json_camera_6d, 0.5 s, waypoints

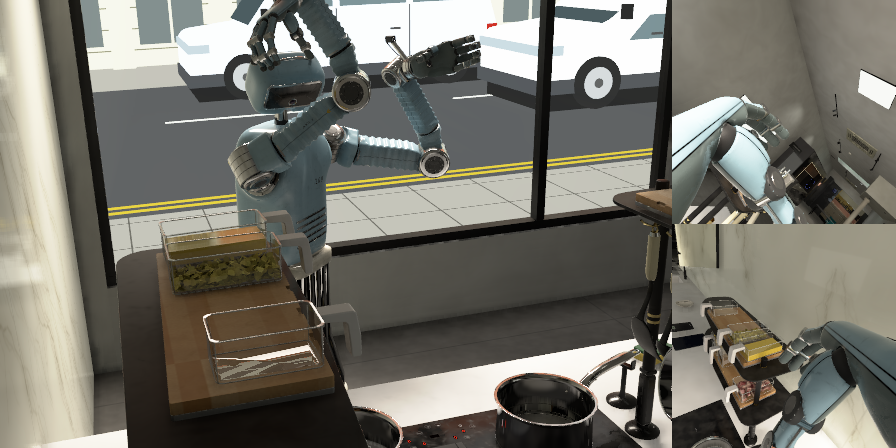R -95 -355 1696, 43 90 4, -53 29 -80, 108, tips 16 23 126, 25 155 127, 7 155 127, -11 156 122, -28 156 103. L 271 -427 1972, -23 25 -94, -93 24 29, 108, tips 16 -23 126, 25 -155 127, 7 -155 127, -11 -156 122, -28 -156 103. Camera 1050, -3 -95 -32
{"right": {"position": [-0.095, -0.355, 1.696], "rotation": [0.731, -0.319, -0.603, -0.532, 0.287, -0.797], "gripper": 0.108, "thumb": [0.016, 0.023, 0.126], "index": [0.025, 0.155, 0.127], "middle": [0.007, 0.155, 0.127], "ring": [-0.011, 0.156, 0.122], "little": [-0.028, 0.156, 0.103]}, "left": {"position": [0.271, -0.427, 1.972], "rotation": [-0.299, -0.938, -0.173, -0.926, 0.242, 0.289], "gripper": 0.108, "thumb": [0.016, -0.023, 0.126], "index": [0.025, -0.155, 0.127], "middle": [0.007, -0.155, 0.127], "ring": [-0.011, -0.156, 0.122], "little": [-0.028, -0.156, 0.103]}}

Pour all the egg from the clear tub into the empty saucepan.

{"right": {"position": [-0.101, -0.347, 1.675], "rotation": [0.698, -0.402, -0.592, -0.543, 0.243, -0.804], "gripper": 0.108, "thumb": [0.016, 0.024, 0.126], "index": [0.025, 0.154, 0.127], "middle": [0.007, 0.154, 0.127], "ring": [-0.011, 0.155, 0.122], "little": [-0.028, 0.156, 0.103]}, "left": {"position": [0.272, -0.426, 1.972], "rotation": [-0.299, -0.938, -0.173, -0.926, 0.242, 0.289], "gripper": 0.108, "thumb": [0.016, -0.023, 0.126], "index": [0.025, -0.155, 0.127], "middle": [0.007, -0.155, 0.127], "ring": [-0.011, -0.156, 0.122], "little": [-0.028, -0.156, 0.103]}}
